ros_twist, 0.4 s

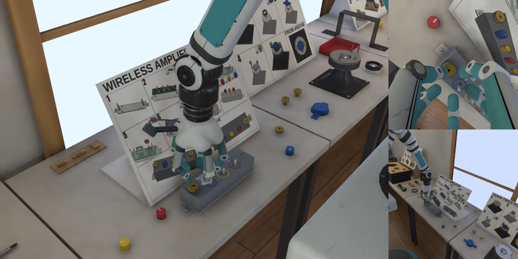R 483 34 896, 1 0 -100, -9 -100 0, 37, tips 0 -27 147, 26 -8 147, 16 22 147, -16 21 147, -26 -8 147. Base. Camera 14 549 1505, 55 -60 -58, -73 -68 0

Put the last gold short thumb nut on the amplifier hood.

twist: {linear: {x: 0.006, y: -0.118, z: 0.012}, angular: {x: 0.00, y: 0.00, z: 0.70}}
gripper: {position: 0.040}
thumb: {thumb_x: 0.000, thumb_y: 0.000, thumb_z: 0.000}
index: {index_x: 0.002, index_y: -0.003, index_z: 0.000}
middle: {middle_x: 0.000, middle_y: 0.000, middle_z: 0.000}
ring: {ring_x: 0.000, ring_y: 0.000, ring_z: 0.000}
little: {little_x: 0.000, little_y: 0.000, little_z: 0.000}
cmd_vel: {linear: {x: 0.000, y: 0.000}, angular: {z: 0.000}}
